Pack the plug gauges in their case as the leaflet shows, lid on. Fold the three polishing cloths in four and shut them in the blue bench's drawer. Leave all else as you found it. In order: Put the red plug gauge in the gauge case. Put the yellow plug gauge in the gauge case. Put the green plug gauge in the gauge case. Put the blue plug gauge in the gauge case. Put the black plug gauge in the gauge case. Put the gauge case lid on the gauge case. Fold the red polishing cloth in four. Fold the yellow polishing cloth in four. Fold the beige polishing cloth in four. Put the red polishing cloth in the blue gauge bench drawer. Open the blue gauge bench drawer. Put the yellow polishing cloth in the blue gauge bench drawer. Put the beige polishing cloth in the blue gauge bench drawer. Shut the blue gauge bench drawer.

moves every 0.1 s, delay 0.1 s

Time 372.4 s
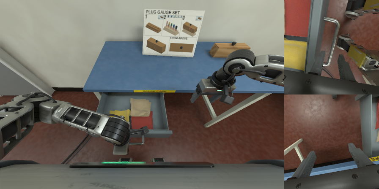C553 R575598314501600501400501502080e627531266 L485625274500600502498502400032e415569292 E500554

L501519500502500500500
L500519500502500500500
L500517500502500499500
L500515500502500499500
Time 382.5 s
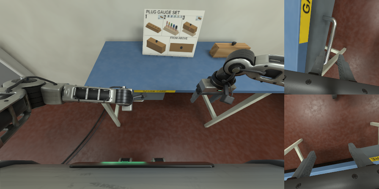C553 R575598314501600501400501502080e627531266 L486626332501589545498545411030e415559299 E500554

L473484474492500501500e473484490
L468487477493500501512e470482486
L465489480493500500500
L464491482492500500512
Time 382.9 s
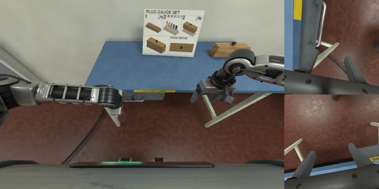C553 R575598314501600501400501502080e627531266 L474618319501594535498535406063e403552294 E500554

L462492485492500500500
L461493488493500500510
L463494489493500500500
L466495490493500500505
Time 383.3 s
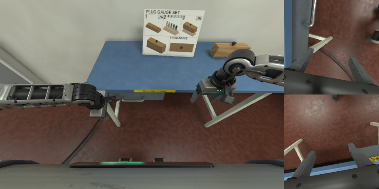C553 R575598314501600501400501502080e627531266 L457614312501597524498524403085e388544282 E500554

L472497492495500500500
L480498495496500501500
L489498497
hold
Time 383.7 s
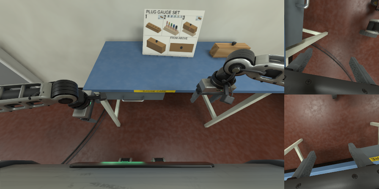C553 R575598314501600501400501502080e628531266 L444612309501599516498516401090e381539271 E500554

L499500500
hold
hold
hold
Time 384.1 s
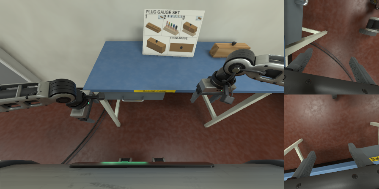C553 R575598314501600501400501502080e627531266 L443612308500599515498515401090e380539270 E500554

hold
hold
hold
hold
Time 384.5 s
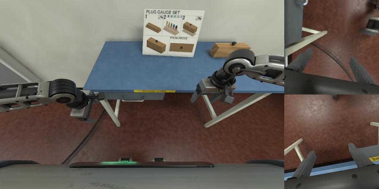C553 R575598314501600501400501502080e627531266 L443612308500599515498515401090e380539270 E500554

done
